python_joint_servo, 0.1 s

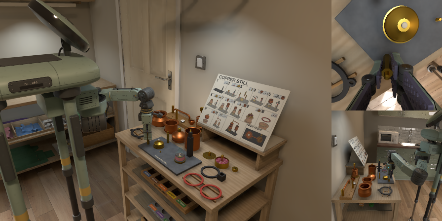R joints -72 88 78 141 -98 -100 149, 528 14 68, 1 0 -100, -62 -78 -1, 13. Torso joints 618. Base. Camera -121 -1011 715, 56 74 -38, 80 -61 0
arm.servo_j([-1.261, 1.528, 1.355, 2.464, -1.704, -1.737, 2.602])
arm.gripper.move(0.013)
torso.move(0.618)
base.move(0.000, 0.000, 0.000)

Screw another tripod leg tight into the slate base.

arm.servo_j([-1.255, 1.507, 1.358, 2.465, -1.693, -1.755, 2.890])
arm.gripper.move(0.009)
torso.move(0.621)
